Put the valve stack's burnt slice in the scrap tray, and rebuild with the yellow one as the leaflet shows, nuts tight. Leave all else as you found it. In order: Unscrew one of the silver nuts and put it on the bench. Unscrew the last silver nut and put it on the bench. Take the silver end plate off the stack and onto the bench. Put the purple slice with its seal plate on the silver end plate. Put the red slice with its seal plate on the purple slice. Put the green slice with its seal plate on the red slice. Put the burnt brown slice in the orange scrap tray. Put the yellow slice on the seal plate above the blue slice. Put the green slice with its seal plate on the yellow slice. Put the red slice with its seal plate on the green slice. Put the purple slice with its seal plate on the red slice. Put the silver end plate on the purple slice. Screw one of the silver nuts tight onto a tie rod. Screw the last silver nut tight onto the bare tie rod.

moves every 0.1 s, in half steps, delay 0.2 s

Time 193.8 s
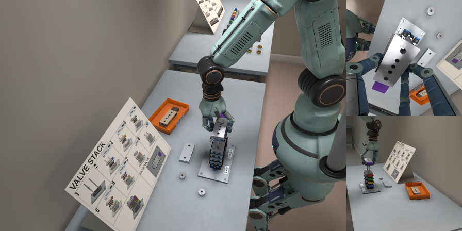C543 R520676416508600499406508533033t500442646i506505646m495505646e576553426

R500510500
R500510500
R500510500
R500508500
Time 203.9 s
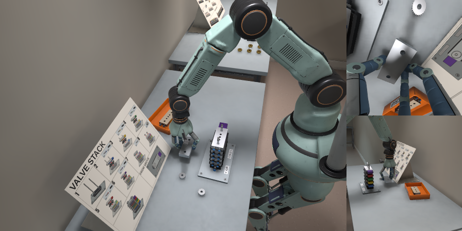C543 R490703424500600500405500532025t500451646i505504646m496504646e547572427

R548412483499502496500
R557418482499500496500
R562420480498500495500
R562422480498502495500
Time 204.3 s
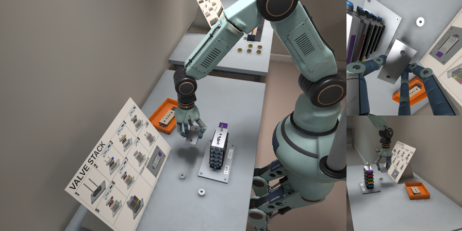C543 R499683421501600500406501533025t500451646i505504646m496504646e563560427

R560426481498502495500
R555434482
R548452483499500496500
R539476486499500496500
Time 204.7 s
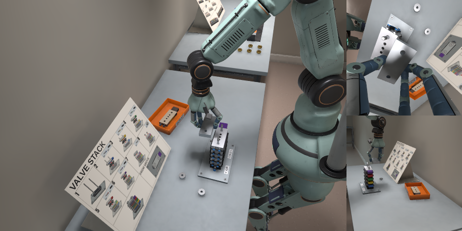C543 R512667417504600498406504533025t500451646i505504646m496504646e580552427

R525508490499502496500
R515530495
R507534498499500497500
R502524501
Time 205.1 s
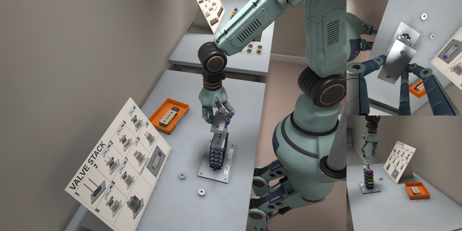C543 R520665414505600498406506534025t500451646i505504646m496504646e584550427

R500512500
R500504500
hold
hold
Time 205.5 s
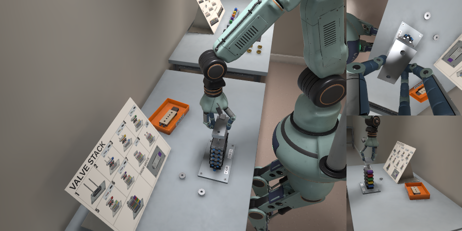C543 R520669414506600497406507534025t500451646i505504646m496504646e582551427

hold
R500502500
R500506500
R500508500
R500508500
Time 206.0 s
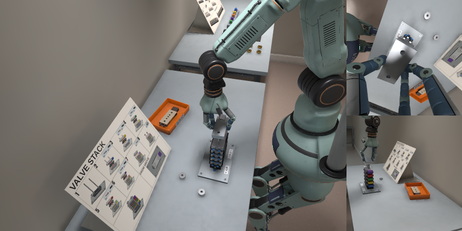C543 R520670414506600497406507534025t500451646i505504646m496504646e581551427

R500510500
R500510500
R500510500
R500510500
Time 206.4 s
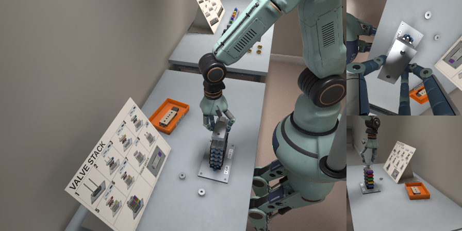C543 R520672414506600497406507534025t500451646i505504646m496504646e580552426

R500510500
R500510500
R500510500
R499510502
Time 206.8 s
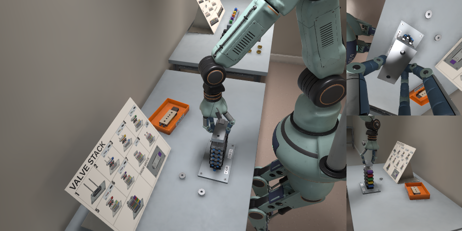C543 R520675414506600497406507534025t500451646i505504646m496504646e578553426

R499508502
R500508500
R500506500
R498504499
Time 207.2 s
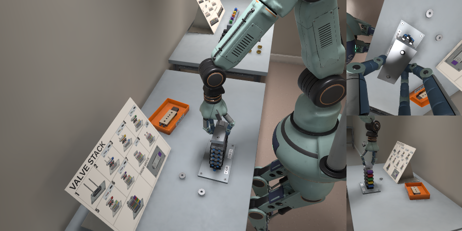C543 R520677414506600497406507534025t500451646i505504646m496504646e576553426

hold
hold
hold
R502506501502500505500
R502514501505500510500
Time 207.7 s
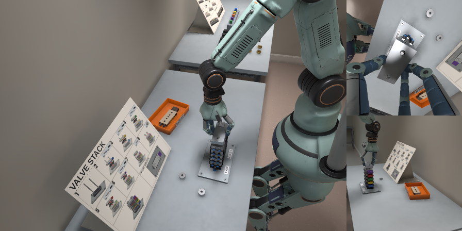C543 R520678414506600497406507534025t500451646i505504646m496504646e576553426

R503516499504500508500
R501512498
R500506500
hold
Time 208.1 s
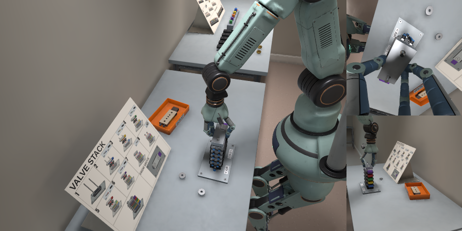C543 R521680414501600500406501534025t500451646i505504646m496504646e576553425

hold
R502502501t500500501i481488484m519487483
Rt500473498i507503501m493503501
Rt500470496
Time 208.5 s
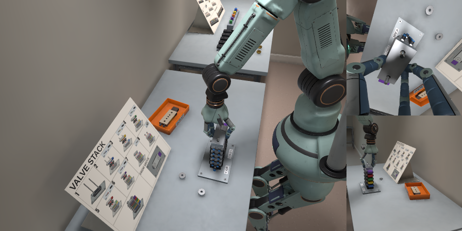C543 R520681414501600500406501534025t500450646i505503646m496503646e576553425

Rt500472494m494504501
Rt500502500i504502501m495502501
Rt500515503m498501500
Rt500517504m498500500
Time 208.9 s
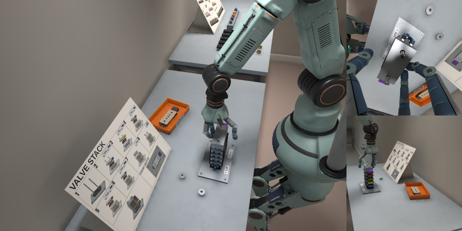C543 R521681414501600500406501534054t500421642i511507647m489507647e576553425

Rt500510502m499500500
Rt500504501m500499500
Rm501500500
hold
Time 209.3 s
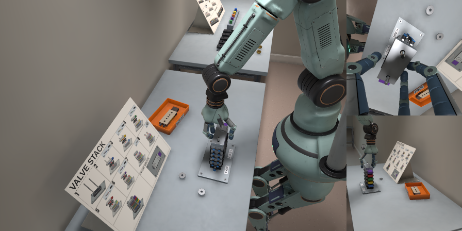C543 R521681414501600500406501534043t500439646i512507647m488507647e576553425

hold
R497492501
R496480501499498502500
R496458501
R496440499500498500500
R493436495500488500500
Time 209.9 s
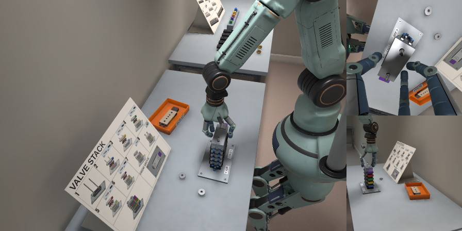C543 R520676414501600499406501533043t500439646i512507647m488507647e579552426

R486446491500474500500
R476468485500454500500
R467490480500438500500
R462506476500424500500
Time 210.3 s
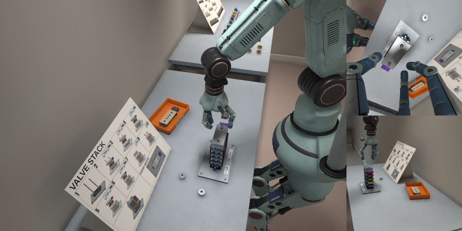C543 R517665412500600500401500514043t500439646i512507647m488507647e584550426

R459516473500416500500
R458520470500414500500
R458520470498416499500
R457520472497416501500
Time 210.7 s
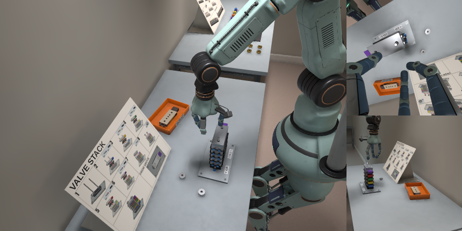C543 R508667407501600501410501456043t500439646i512507647m488507647e575554424

R457522472499414502500
R459530473499414502500
R459538473497416501500
R457552472497416501500
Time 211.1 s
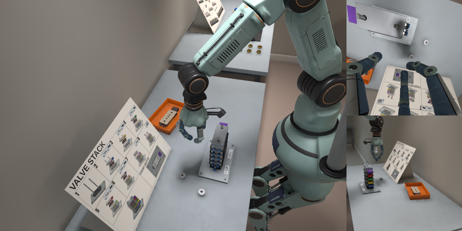C543 R499673401500600501455501411043t500439646i512507647m488507647e565559420

R459568473499420502500
R468582478499432502500
R474592482499446502500
R484592490499466502500
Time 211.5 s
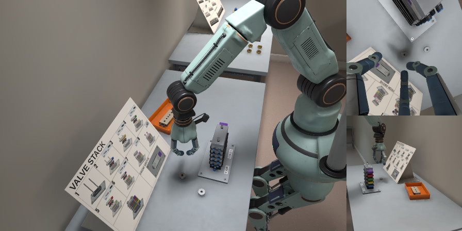C543 R490687395500600500512500401043t500439646i512507647m489507647e553568415

R491584495499482502500
R496562499
R500540500
R502518501
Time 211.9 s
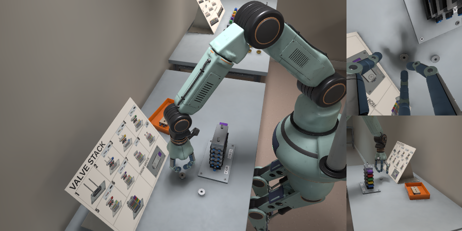C543 R488704393500600500529500404043t500439646i512507647m489507647e543578412

hold
hold
R500500500t500515500i511506500m490505500
Rt500533500i512507500m487507500
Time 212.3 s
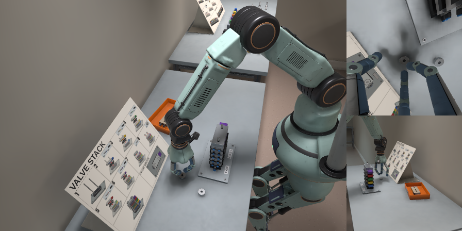C543 R488706394500600500528500404043t500439646i512507647m489507647e542579412

hold
hold
hold
Ri501501500
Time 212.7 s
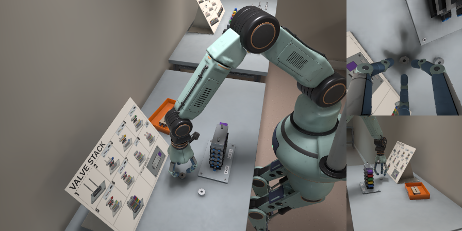C543 R488706393500600500528500404040t500470647i523513647m477513647e542579412

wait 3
R500514500
R500530500
R500538500
R502538501
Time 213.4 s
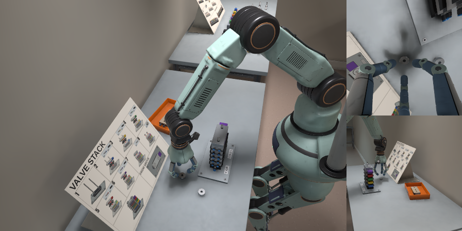C543 R488709393500600500528500404041t500471647i524514647m476514647e541581411

R502532501
R500524500
R500514500
hold
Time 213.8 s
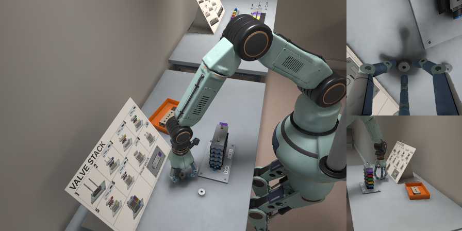C543 R488716393500600500528500404041t500471647i524514647m476514647e538585410

hold
hold
Rt500505500i495497500m505497500
hold
Rt500505500
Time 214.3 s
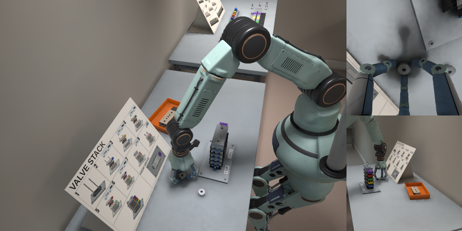C543 R488717393500600500528500404040t500472647i524514647m476514647e538586410

Rt500505500i495497500m505497500
Rt500505500i495497500m505497500
Rt500505500i495497500m505497500
Rt500501500i498499499m502499499
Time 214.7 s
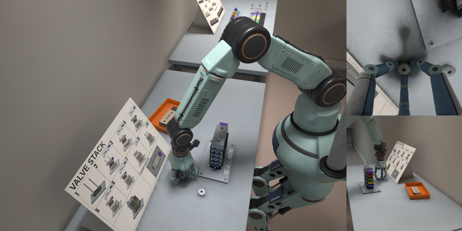C543 R488717393500600500528500404027t500479647i518511647m482510647e538586410

Rt500505498i492495496m508496496
Rt500510495i486492492m514492492
Rt500513493i483490490m517490490
Rm516491491
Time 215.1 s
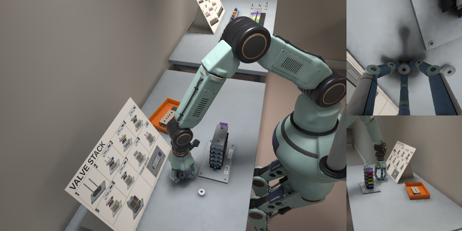C543 R488717393500600500528500404023t500480647i517510647m483510647e538586410

Ri484491491
Rt500511495
hold
hold
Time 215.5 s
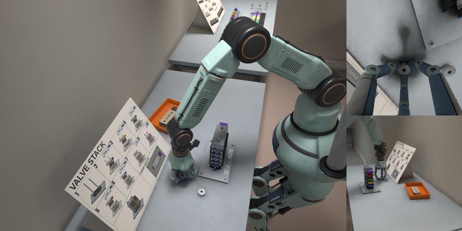C543 R488717393500600500528500404022t500481646i516509646m484509646e538586410

R500484500
R500466500
R502448501500498500500
R505432504500494500500
R514416509500486500500
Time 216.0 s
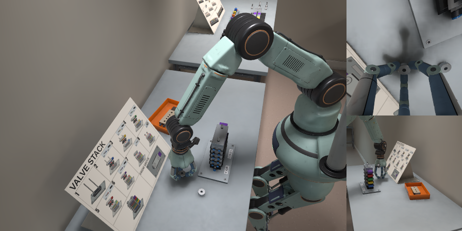C543 R488711394499600500529500404022t500481646i516509646m484509646e541581411

R526404518501476498500
R541410527501466498500
R553414536501454498500
R561420543501446498500
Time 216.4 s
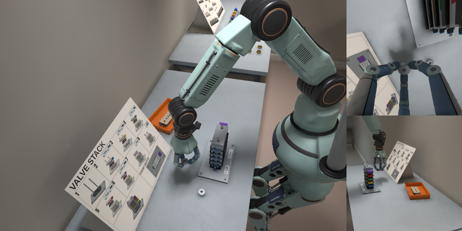C543 R494692397499600500544500410022t500481646i516509646m484509646e553568416

R565424544499442497500
R567426545499440497500i483492491m517492491
R568428548501440498500
R569428546501440498500
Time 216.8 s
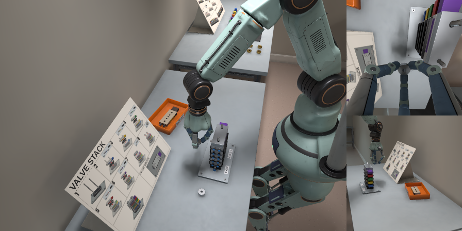C543 R508675407500600500577500437022t500481646i516509646m484509646e571555423

R569430546501440498500
R562442541501446498500
R551458535501454498500
R537492526501466498500
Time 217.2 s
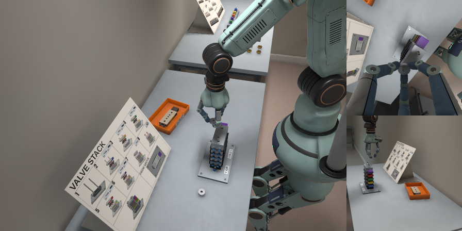C543 R523660416499600500597501475022t500481646i516509646m484509646e592548428

R524522517501478498500
R510534508501488498500
R503530503
R502518501
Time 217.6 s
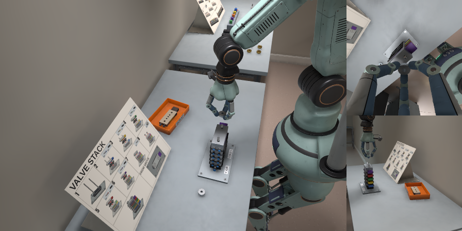C543 R528662420500600500600500494022t500481646i516509646m484509646e596547429

hold
R500500500
hold
hold
hold
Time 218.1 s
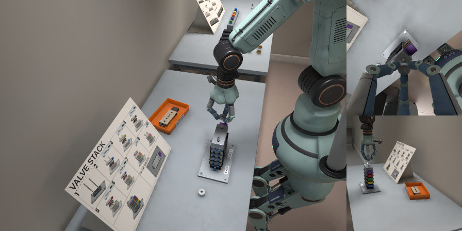C543 R529665420500600500600500494022t500481646i516509646m484509646e595548429

hold
R500502500
R500506500
R500510500
R502510501
R502510501
R500510500
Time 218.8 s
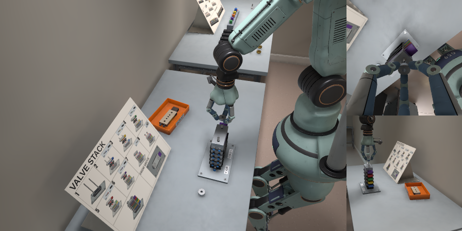C543 R529666420500600500600500494022t500481646i516509646m484509646e594548429

R500510500
R502512501
R502510501499500502500
R500510500
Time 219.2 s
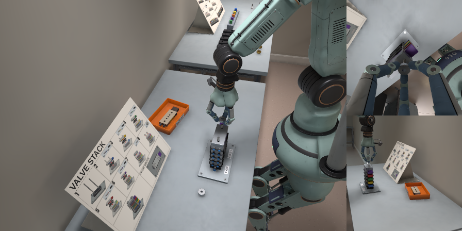C543 R529669420500600500600500494022t500481646i516509646m484509646e592548429

R500510500
R500510500
R500510500
R500510500
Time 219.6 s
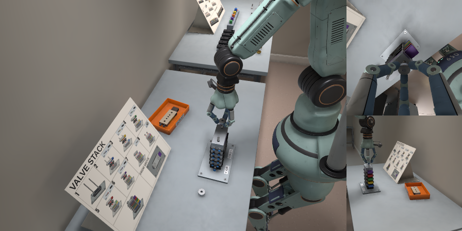C543 R529671420500600500600500494022t500481646i516509646m484509646e591548428

R500510500
R500510500
R500510500
R500510500
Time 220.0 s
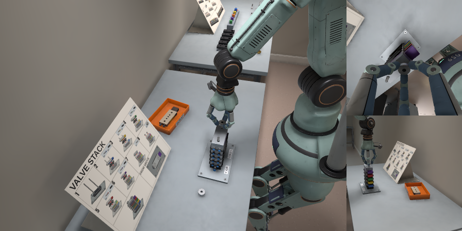C543 R529673420500600500600500494022t500481646i516509646m484509646e589549428

R500510500
R500510500
R500506500
R500502500
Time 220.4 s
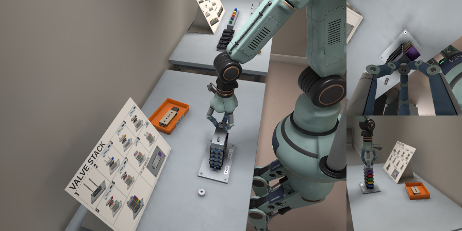C543 R529675420500600500600500494022t500481646i516510646m484509646e587549428

hold
hold
R500502500500512500500i482492490m519492490
R500502500500526500500
R500502500500548500500
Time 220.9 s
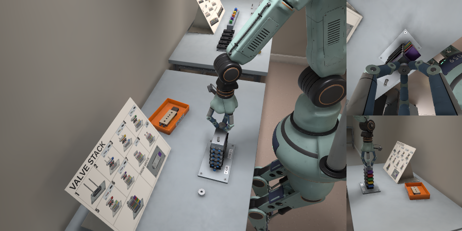C543 R529676420500600500600500493022t500481646i516509646m484509646e587549428

R500502500500570500500
R500502500500592500500
R500502500501608498500
R502502501501614498500
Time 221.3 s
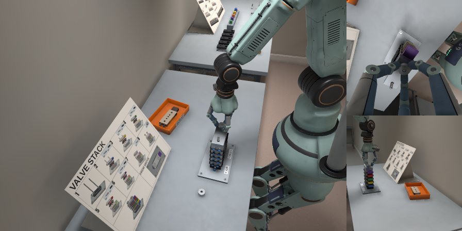C543 R529676420499600500588500453022t500481646i516509646m484510646e587549428

R502502501502612501500
R502502501502614501500
R502502501500614500500
R502502501500614500500
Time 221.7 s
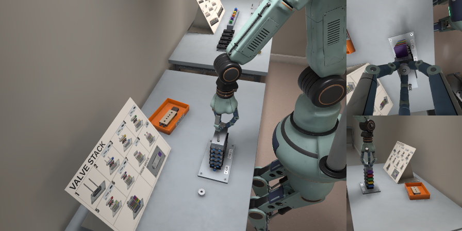C543 R529676420499600500525500403022t500481646i516509646m484510646e587549428

R502502501501612498500
R502502501501614498500
R502502501500614500500
R503502499500614500500
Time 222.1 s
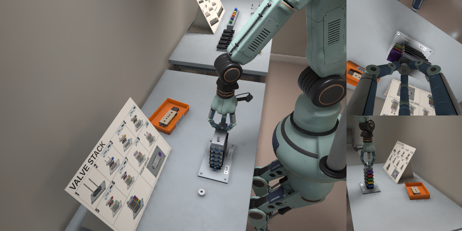C543 R529676420500600500445500417022t500482646i516509646m484510646e587549428

R501502498500614500500
R501502498500614500500t500511495i481493490m518490490
R501502498500614500500
R500502500500614500500
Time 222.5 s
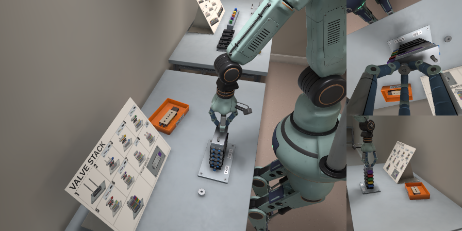C543 R529676420499600500400499496022t500482646i516510646m484510646e587549428

R500502500500612500500
R500502500500612500500
R500502500500612500500
R500502500500614500500
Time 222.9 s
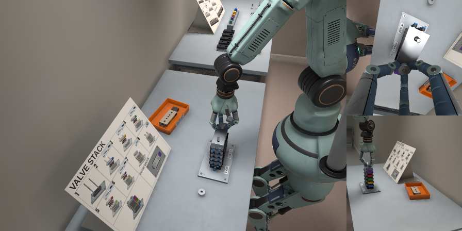C543 R529676420499600500423499564022t500482646i516510646m484509646e587549428

R500502500500614500500
R500502500500614500500
R500502500500616500500
R500502500500616500500
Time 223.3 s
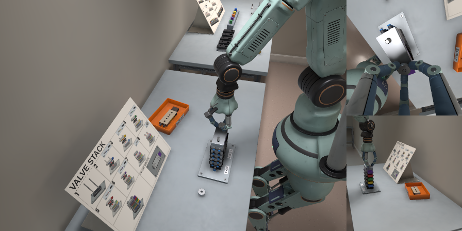C543 R529676420500600500496500600022t500482646i516510646m484509646e587550428

R500502500500612500500
R500502500500614500500
R500502500500606500500
R500502500500568500500
